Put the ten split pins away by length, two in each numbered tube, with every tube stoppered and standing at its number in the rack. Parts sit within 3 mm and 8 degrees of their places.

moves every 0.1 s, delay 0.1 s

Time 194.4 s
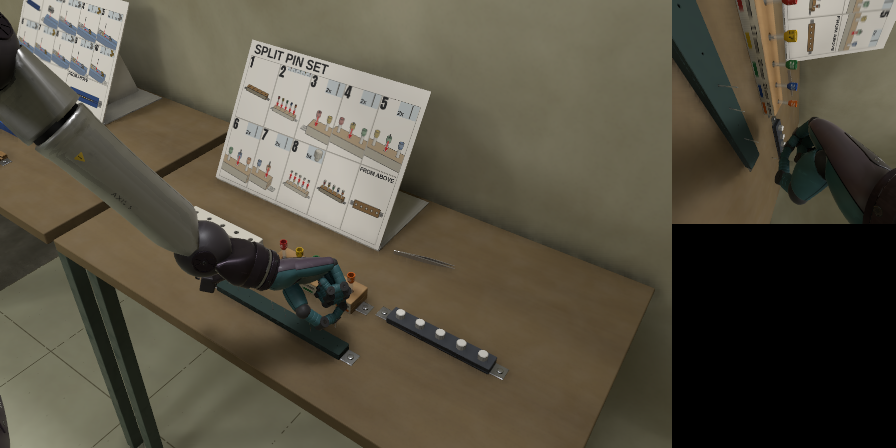C538 R499664407562565456558500581000t517540606i519551608m507543565r490541558l478541553e400560402

R487484551
R487494559
R488498560
R487500558
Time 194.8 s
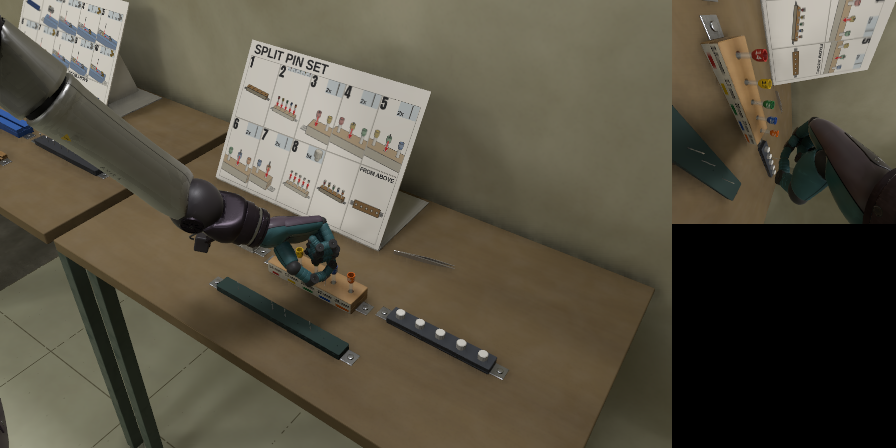C538 R495659424563564456558500581000t517540606i519551608m507544564r490542558l478541552e398554401

R488502549
R490504535
R494505520
hold
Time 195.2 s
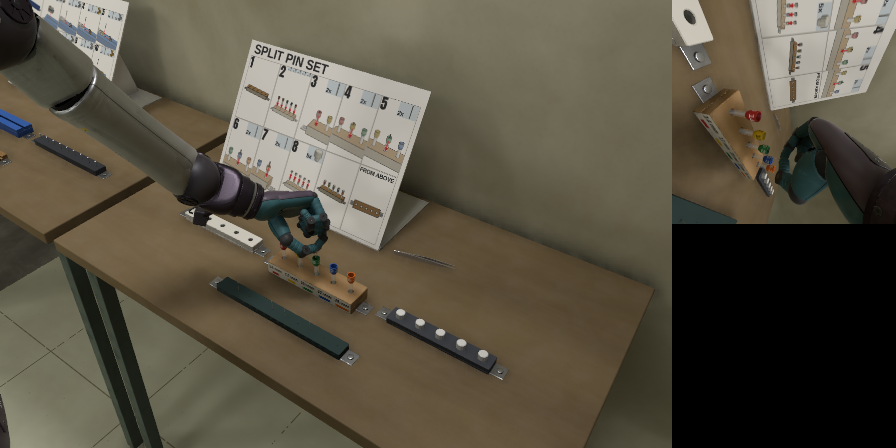C538 R491660439563564455558500581000t517540606i519551608m507544564r490542558l478541552e407553401

hold
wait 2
R501500498
R502502498
R502506498
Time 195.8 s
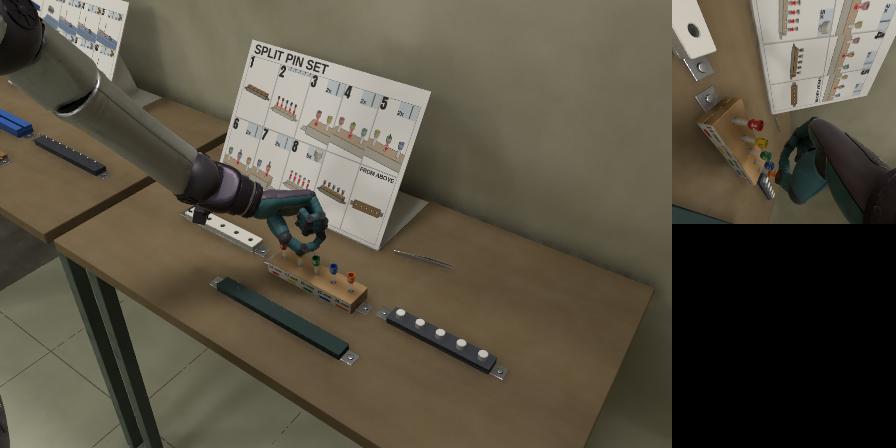C538 R490661441563564455558500581000t517540606i519551608m507544564r490542558l478541552e408554401

R501509498t501503499i501497498e500512502
R500509498t500501499i500499499e500509501
Rt500499500i500501500e499507501
R500502499t500496500i499503500
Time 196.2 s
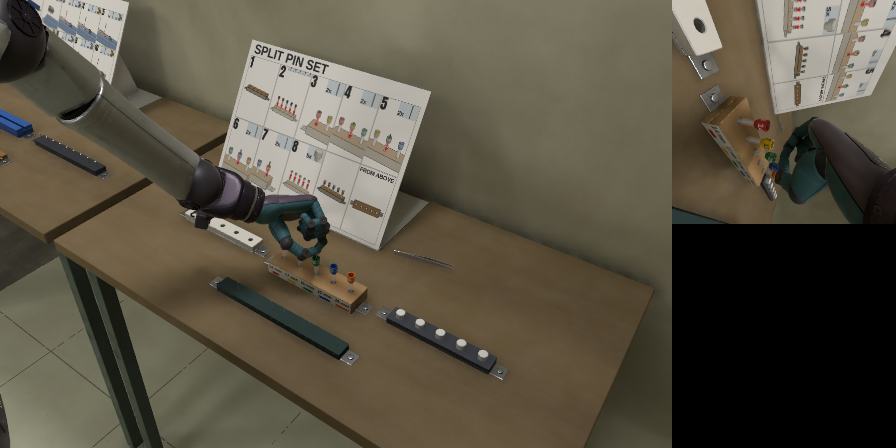C538 R491664441563564455558500581000t518540606i519551608m507544564r490542558l478541552e408557402

Rt500490501i499512500m500500502r500500502l500500502
Rt500492500m500497504r500500504l500500503
Ri499508500m499499507r500499504l500499503
Rt500499500m499500506r500500503
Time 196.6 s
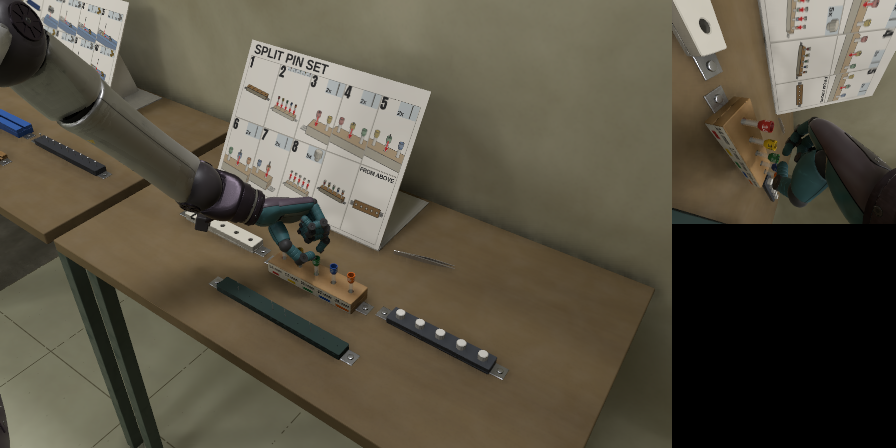C538 R491664441563564455558500581006t517531606i518562608m507543567r490542561l478541555e408557402

Rm500501505r500500502l500500502
R497496494r500500502
R493490487501500501500m500500502r500500502l501500502
R486488476
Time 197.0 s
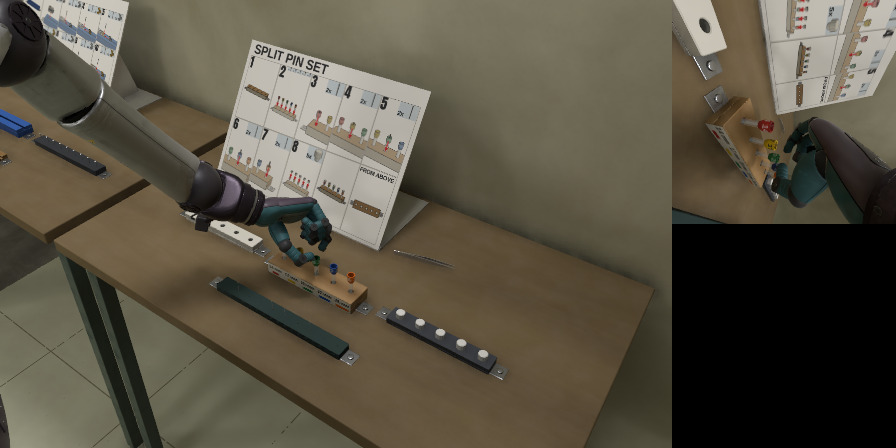C538 R490664440563564455558500581007t517531606i518563608m507543573r490541564l478540557e406556402

R478490465r500500501e467484497
R472497455501500501500r500499501l500499501e459489496
R471500451e454495495
R476510456501500502500r500499501e461507496
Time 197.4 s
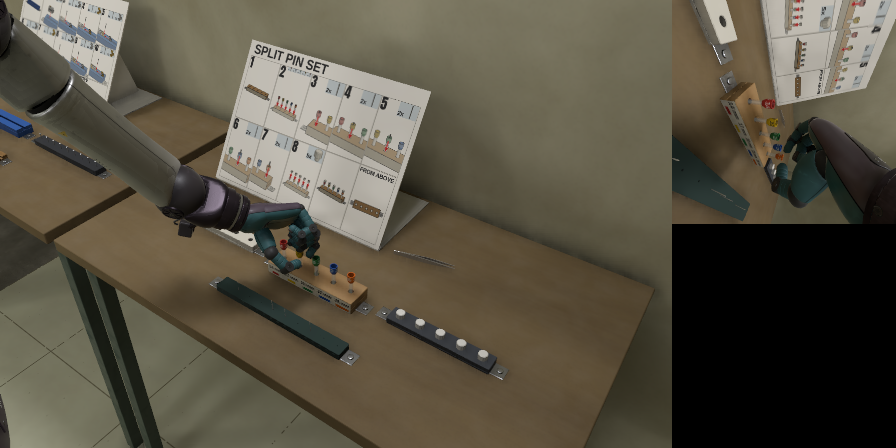C538 R485661431562565456558499582007t517531606i518564608m506543574r490541565l478540558e398552401

R484525469l501500501e476522500
R492534483e492531503
R497533492500501501500e502529504
R499523497
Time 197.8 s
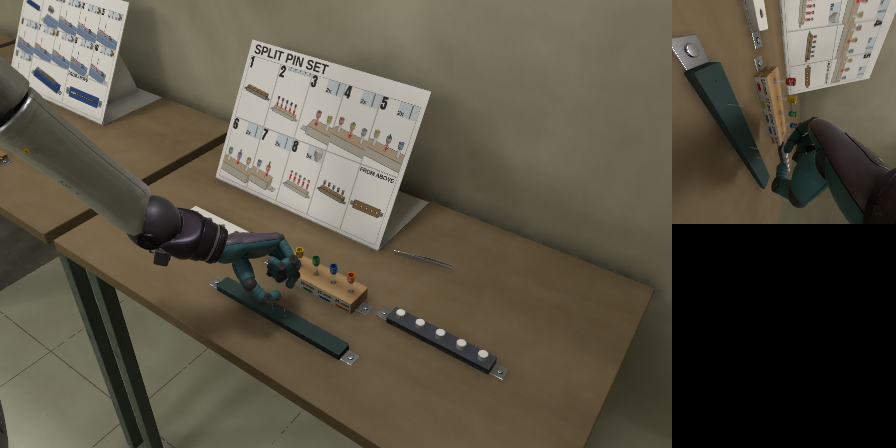C538 R478668419561566457558500582007t517531606i518564608m506543574r490540566l479539559e388557400

R500512498
hold
hold
hold
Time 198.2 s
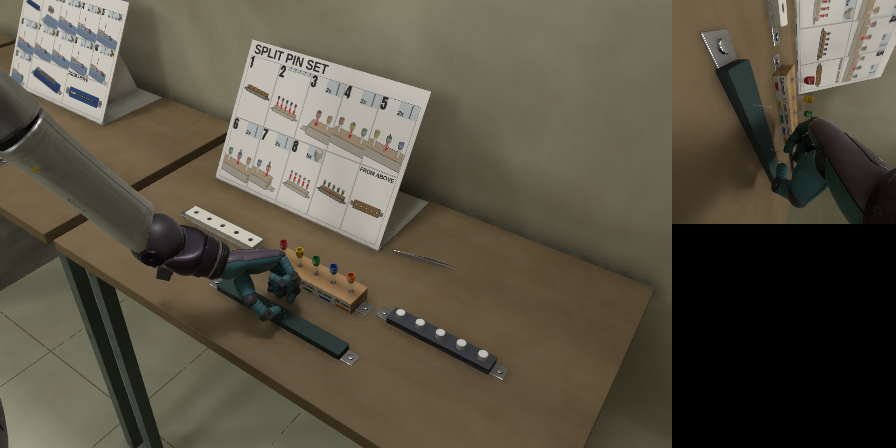C538 R478674419560567457558500581007t517531606i518564608m506543574r490540566l479539560e389562401

R500499498
R500499497
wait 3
R500499498
R500498498
hold
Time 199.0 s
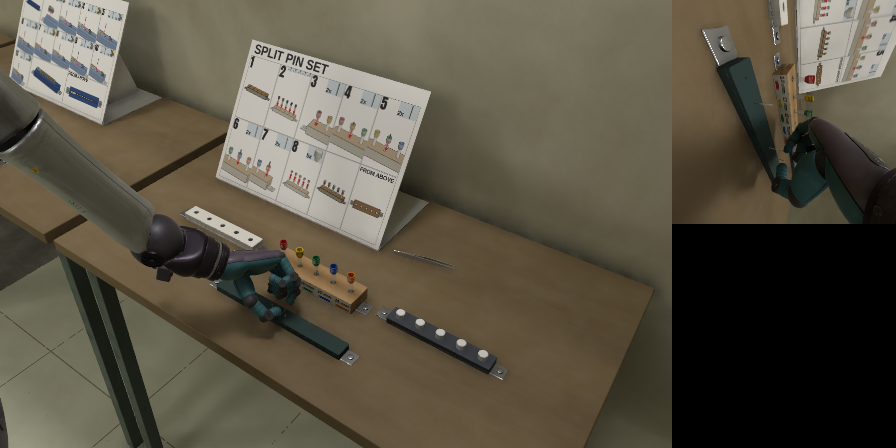C538 R478674418560567457558500581007t517531606i518564608m506543574r490540566l479539560e388562401

R500499498
R500501498
R500502498
hold
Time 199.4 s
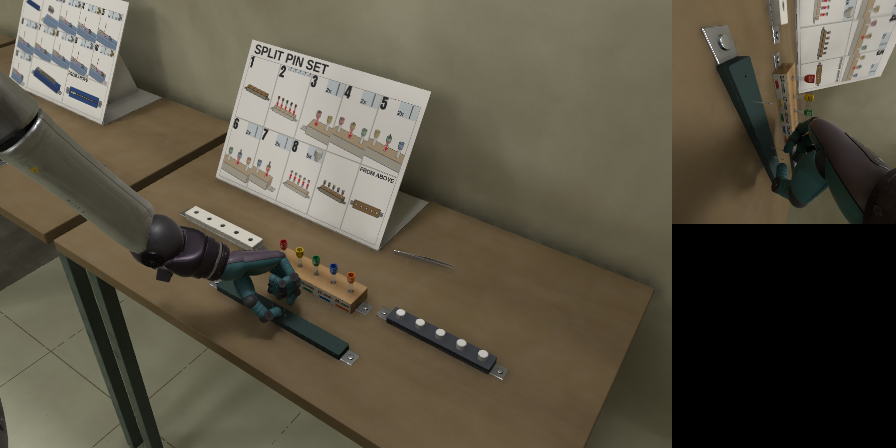C538 R478674418560567457558500581007t517531606i518564608m506543574r490540566l479539560e388562401

hold
hold
R500497499
R499495500
hold
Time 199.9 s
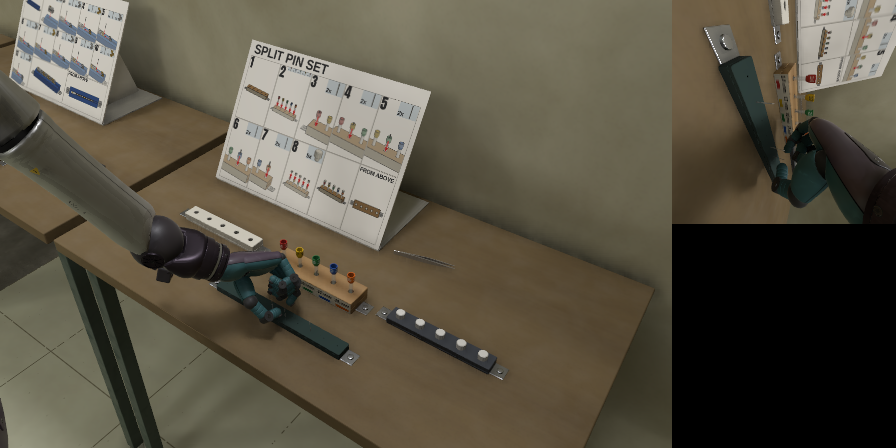C538 R478674418560567457558500581007t517531606i518564608m506543574r490540566l479539560e389563401

R499498500
R500501499
R500502499
hold
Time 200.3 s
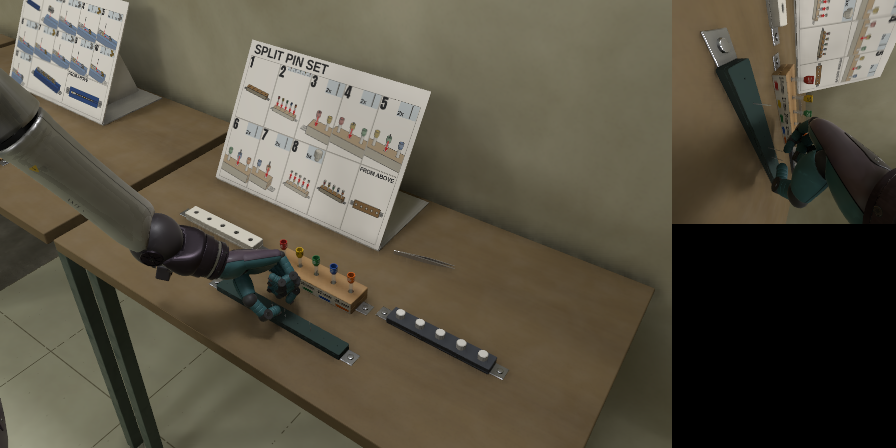C538 R478674418560567457558500581007t517531606i518564608m506543574r490540566l479539560e389562401

R500501499
hold
hold
hold
R500497498
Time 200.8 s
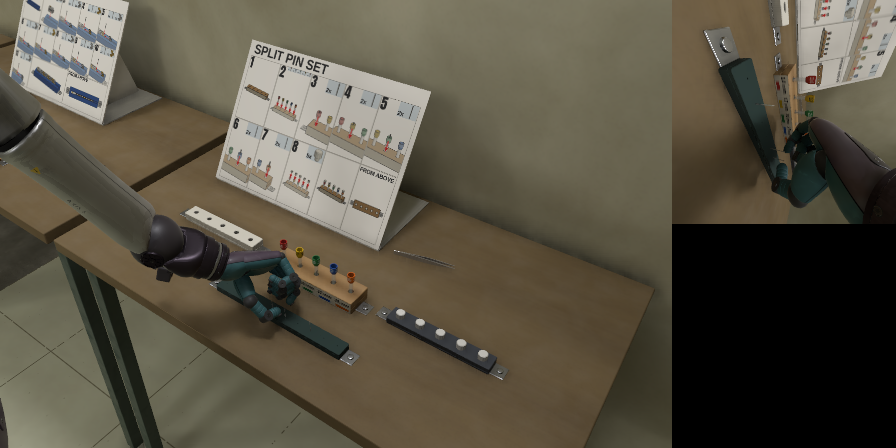C538 R478674419560567457558500581007t517531606i518564608m506543574r490540566l479539560e389562401

R500495498
hold
R500498499
R500501498
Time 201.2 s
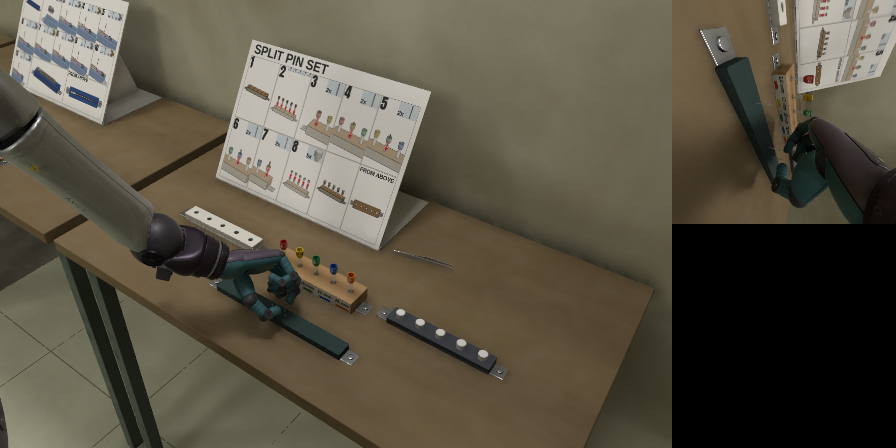C538 R478673418560567457558500581007t517531606i518564608m506543574r490540566l479539560e389562401

hold
R500501498
hold
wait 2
Rt500505500i501495500
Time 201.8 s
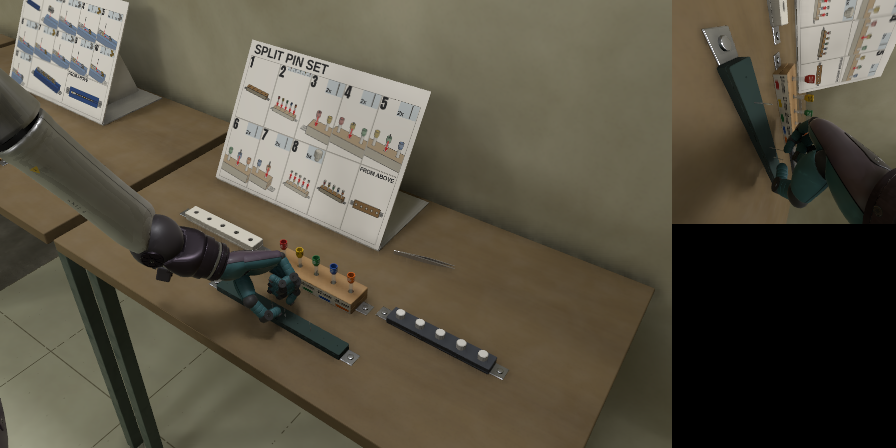C538 R478674418560567457558500581007t517531606i518564608m506543574r490540566l479539560e389562401

hold
Ri500495500
Ri500495500
Rt500501500i500495500
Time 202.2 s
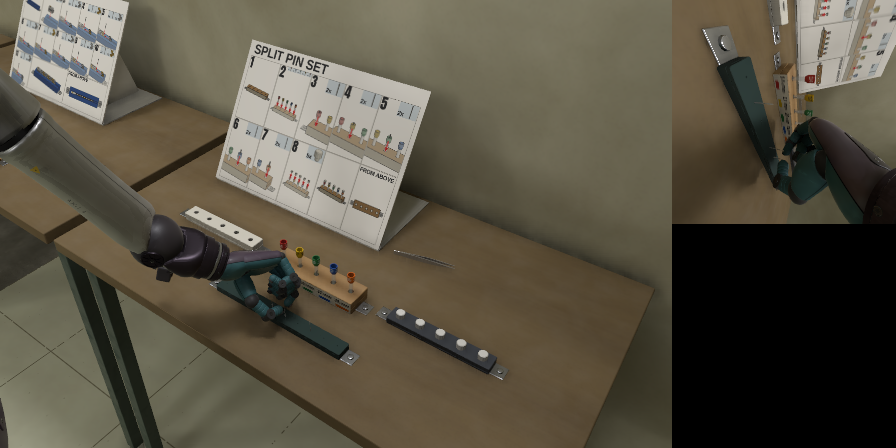C538 R478674418560567457558500581000t518536607i518558608m506543574r490540566l479539560e389562401

Rt500501500i501495500
Rt500502500i501495499
Rt500503500
Rt500504500
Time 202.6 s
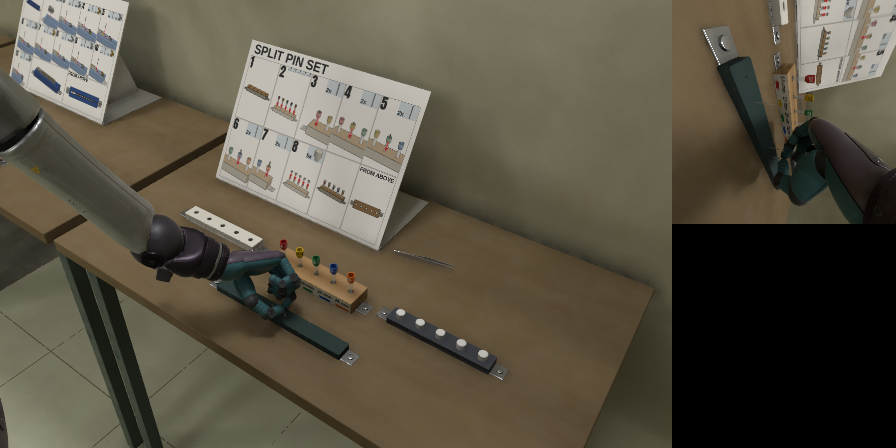C538 R478674418560567457558500581000t518537607i519552608m506543574r490540566l479539560e389562401

Rt500504500i500499500
Rt500505500
Rt500502498i500497498r500500499l500500499
Rt501504497i501495497m500500497r500500497l500500497
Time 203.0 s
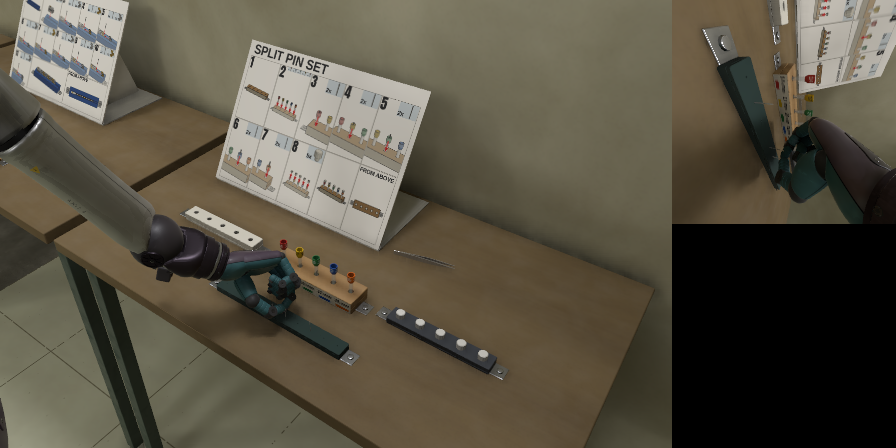C538 R478674418560567457558500581000t517541607i519552608m506543574r490540566l479539559e389562401

R500499500499500498500i501494497
R500498500498500497500m500500497r500500497l501500497
R500497500m500500497r500500497
R500496499m500500497l501501498
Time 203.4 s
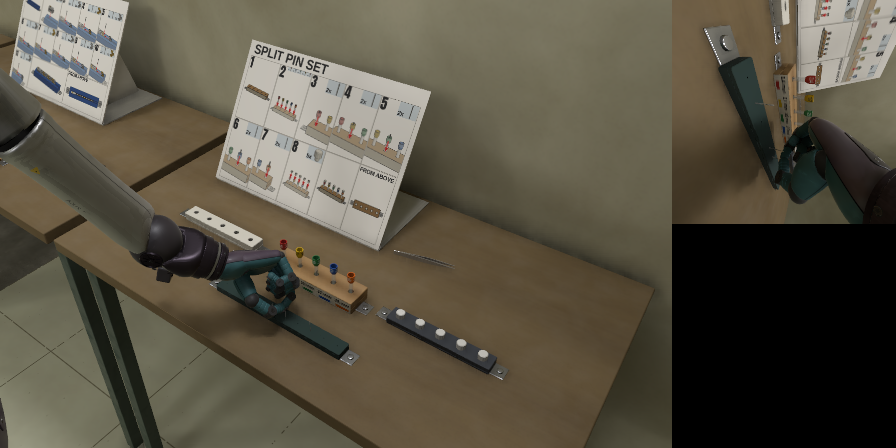C538 R478674418562565456558500581000t517540607i519551608m506543571r490540562l479539556e389562401

R500495499500500499500m500500497r500500497l500500498
R500493499m500500497l500501498
R500487500m500500497r500501498
R502480501m500501498l500501499e497486498
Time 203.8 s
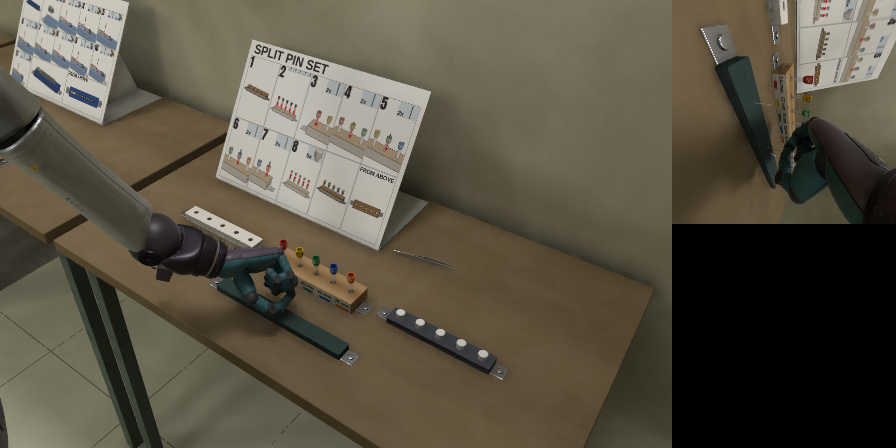C538 R478672419562564455558500581000t517540607i519551608m506543567r490540559l479540553e389561401

R506468504r500501499l500501499
R511460508m500501499r500501499
R522464517r500501499
R534476526r500501499e534483501
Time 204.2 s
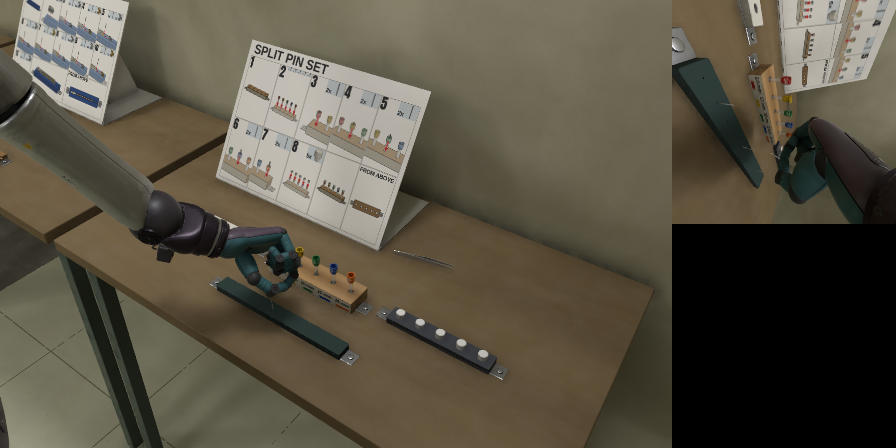C538 R482660422562564456558500581000t518540607i519551608m506544565r490542558l478541552e391551400

R541489533e543500504
R542496534
R534502527
R524505518
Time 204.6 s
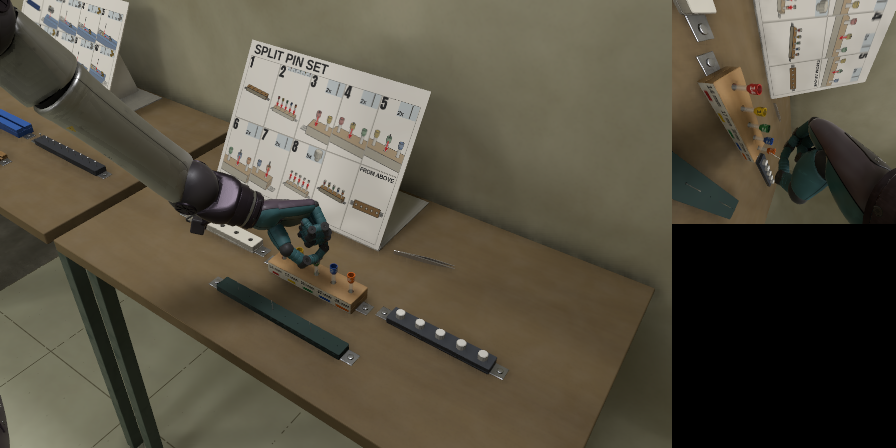C538 R493658432562564455559500581000t518540607i519551608m506545564r490542557l478541552e402551401

R512505509
R505503503
hold
hold
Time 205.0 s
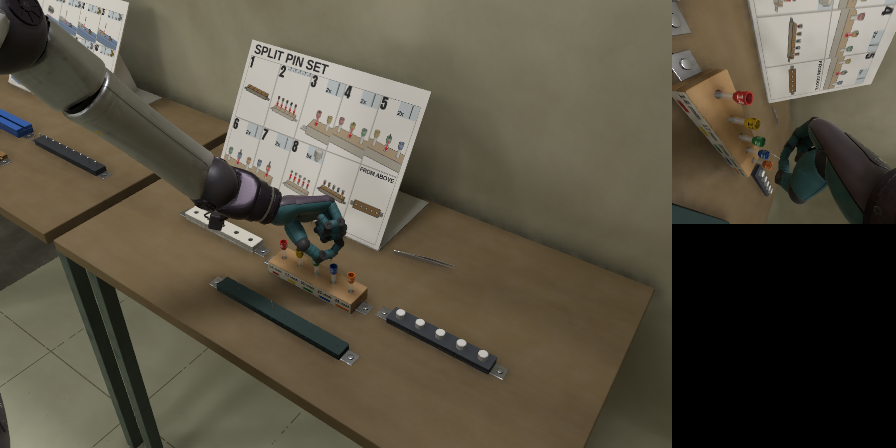C538 R498660435562564455559500581000t518540607i519551608m506545564r490542557l478541552e409554401

hold
R501498498497500496500
R502497498493500491500
R501497498491500488500
R499499499490500486500
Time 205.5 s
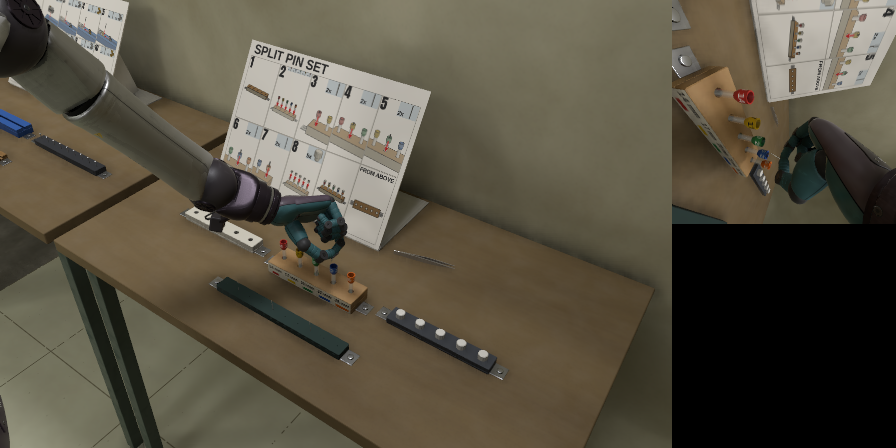C538 R499659435566559453558500581000t518540607i519551608m506545564r490542557l478541552e408556402

R500503499490500486500
R501507497490500487500e492532502
R501508497493500491500e494528502
R500508498e498520501
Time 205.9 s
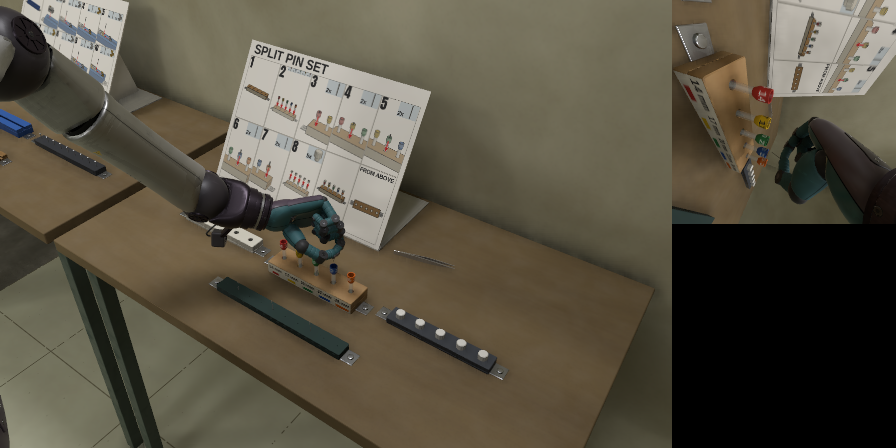C538 R499659435573544447558500581000t518540607i519551608m506545564r490542557l478541552e407563402

R499507500
R499507500t500503498i500499498m500500502r500500502l501500501
R499505499t500501499i500501499m500501504l500499502
R500504498t500494500i499507500m500501504r500497504l501497503
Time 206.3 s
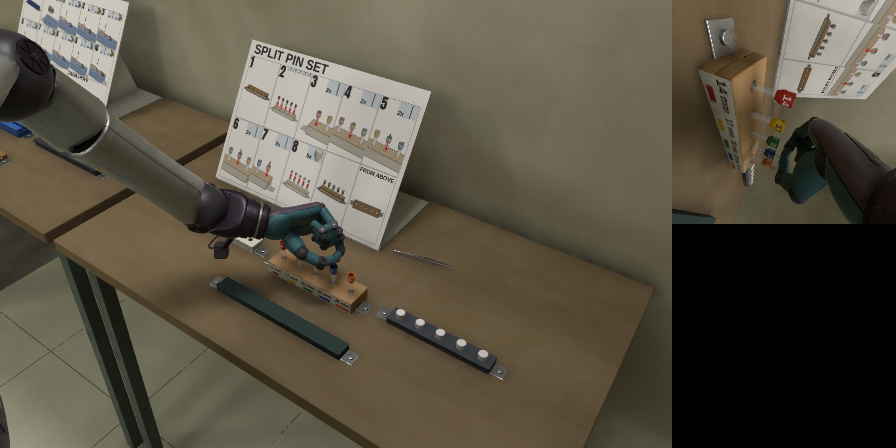C538 R499662435575539446558500581000t517540606i519551608m506544566r490542558l479541553e406569403

R500502498t500490501i498512500m500499507r500497504l501498503
Rm500498505l500499503
Rt500496500m500499504r500500502l500500502
Ri500501500r500500502l500500502
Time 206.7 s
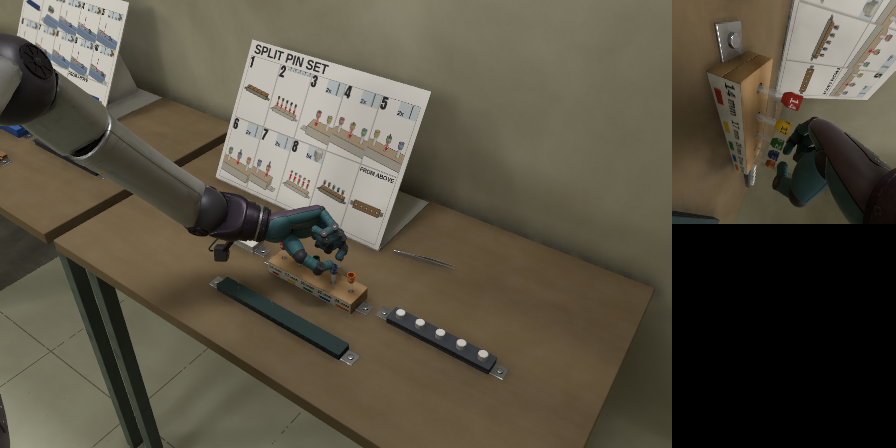C538 R499663435575539446558500581007t517531607i518563607m507543573r490539563l479539557e407569403

hold
Rr500500502l500500502
Rr500501501
R494496498501500501500r500501501
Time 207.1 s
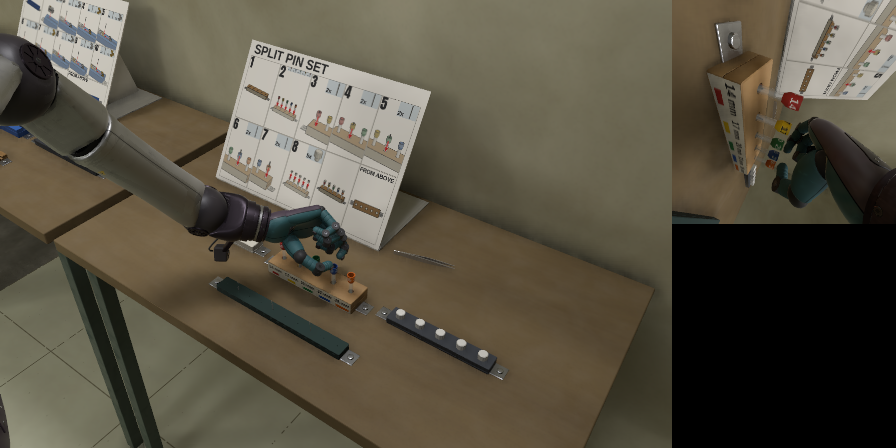C538 R499663435575539446558500581007t517531606i518563608m507544574r490539565l479539559e407569403

R483490498503500503500
R467487498504500505500
R451488498505500507500
R441492498506500508500e465471496
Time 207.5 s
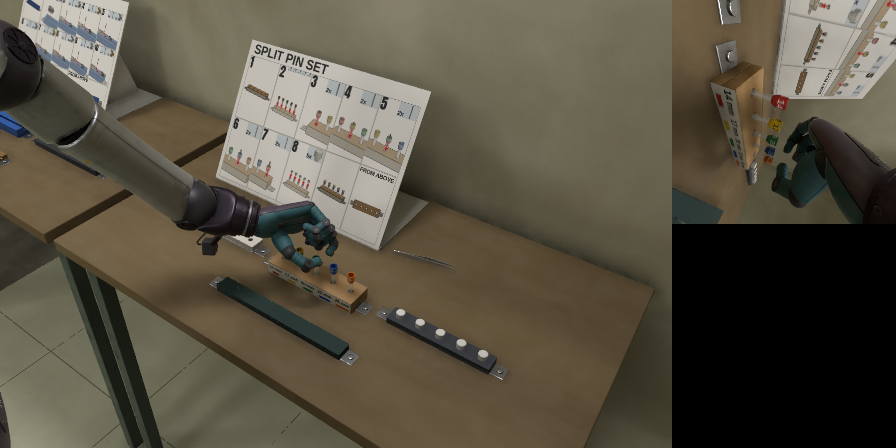C538 R492661435573543448558500581007t517531606i518563608m507544574r490540566l479539559e403565402

R436496498506500508500
R435499498506500508500
R434500498505500508500
R443509498506500508500
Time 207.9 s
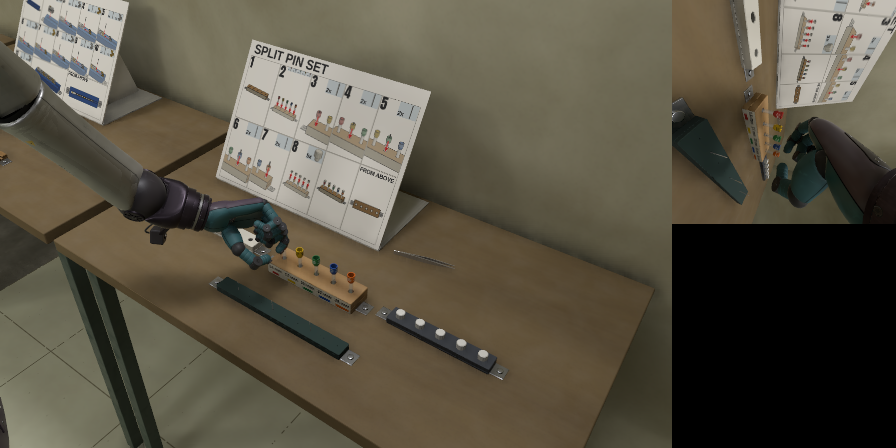C538 R471660434569554451558500582007t517531606i518563608m507544574r490540566l479539559e392555401

R459527497506501508500e483508498
R477538497506501508500e493522502
R491537498505501507500
R497525499505500506500
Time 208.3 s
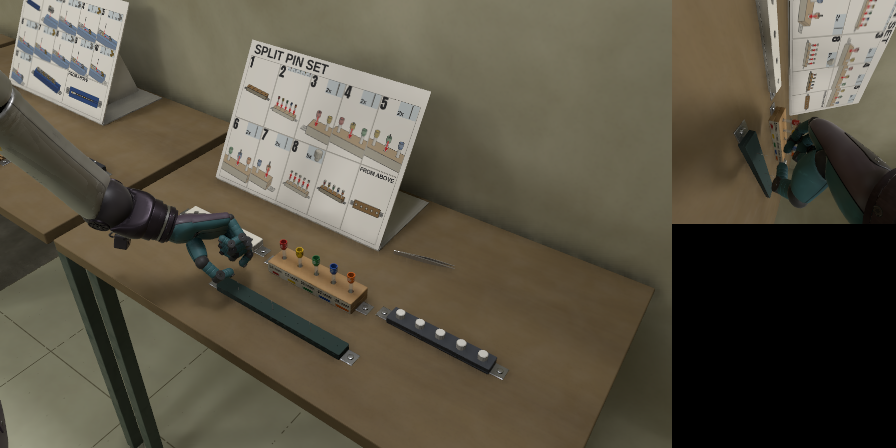C538 R458669434563563455558500581007t517531606i518563608m507544574r490540566l479539559e385555399

R500513498503500504500
hold
R500500499
hold
